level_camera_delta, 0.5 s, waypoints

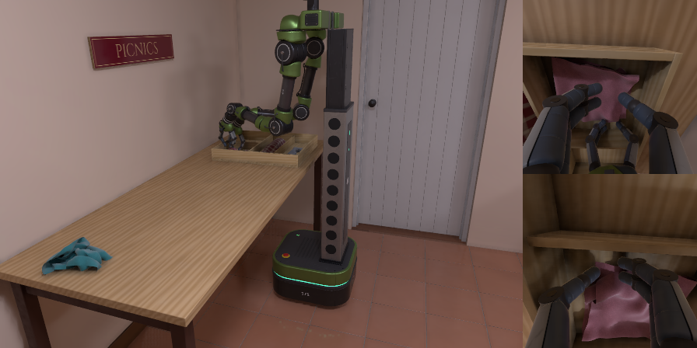R -182 694 2426, 2 100 -1, 98 -2 -20, 25, tips 0 -23 145, 12 19 146, -12 19 146. L -222 636 2297, 3 100 8, -91 -1 41, 22, tips 0 20 145, 12 -19 146, -12 -19 147. Base. Camera 726, -1 34 94, 100 3 0

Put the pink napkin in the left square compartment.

R500501501500500500502t500500500i500502501m500503501 L500500500500500500501t500500500i500500500m500500500 B500500500
